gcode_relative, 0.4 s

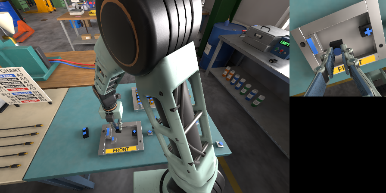R 336 255 121, -1 -1 -100, -7 -100 1, 17. Base. Camera 0 129 703, 69 -6 -72, -8 -100 0

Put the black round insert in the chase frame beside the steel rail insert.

G91 G1 X-30.1 Y58.0 Z-8.7 A-0.1 B-0.4 C5.0 S7.6
